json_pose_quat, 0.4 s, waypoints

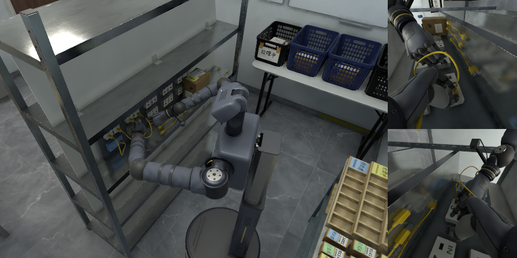R 594 -263 97, 79 -23 -57, 28 96 0, 13, tips 14 27 124, 15 67 126, 6 43 74, -10 40 66, -21 39 60. L 659 -167 90, 78 -26 -57, 29 96 -4, 3, tips 15 -33 125, 16 -58 126, 7 -45 63, -10 -43 56, -22 -42 50. Base. Camera -26 844 1266, 21 -68 -70, -95 -30 1
{"right": {"position": [0.594, -0.263, 0.097], "rotation": [0.457, 0.127, 0.878, -0.066], "gripper": 0.013, "thumb": [0.014, 0.027, 0.124], "index": [0.015, 0.067, 0.126], "middle": [0.006, 0.043, 0.074], "ring": [-0.010, 0.040, 0.066], "little": [-0.021, 0.039, 0.060]}, "left": {"position": [0.659, -0.167, 0.090], "rotation": [0.454, 0.121, 0.878, -0.087], "gripper": 0.003, "thumb": [0.015, -0.033, 0.125], "index": [0.016, -0.058, 0.126], "middle": [0.007, -0.045, 0.063], "ring": [-0.010, -0.043, 0.056], "little": [-0.022, -0.042, 0.050]}, "base": [0.000, 0.000, 0.000]}

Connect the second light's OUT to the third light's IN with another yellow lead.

{"right": {"thumb": [0.015, 0.026, 0.125], "ring": [-0.010, 0.041, 0.065]}, "left": {"position": [0.635, -0.157, 0.103], "rotation": [0.452, 0.121, 0.880, -0.085], "gripper": 0.014, "thumb": [0.015, -0.027, 0.124], "index": [0.015, -0.067, 0.125], "middle": [0.006, -0.044, 0.071], "ring": [-0.010, -0.040, 0.065], "little": [-0.022, -0.039, 0.057]}}
